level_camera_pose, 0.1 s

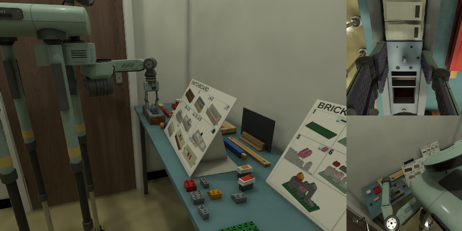R -133 348 1240, 0 100 0, 95 0 30, 44. Base. Camera 1184, 0 32 95, 100 1 0
R467587560500600500595500530044 B500500500

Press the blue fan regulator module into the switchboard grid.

R467589560500600500595500530030
